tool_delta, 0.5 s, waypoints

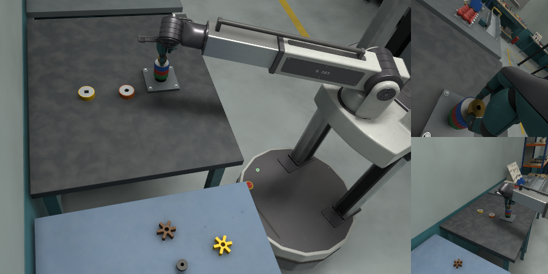R -16 904 1035, -1 100 0, -6 0 100, 13, tips 14 22 122, 15 68 123, 7 33 77, -9 29 70, -17 30 59. Base. Camera 1015, 12 78 61, 99 -15 0

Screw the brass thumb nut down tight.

R501498500501499370506t501498500i500506500m500501503r500501503l500500504 B500500500
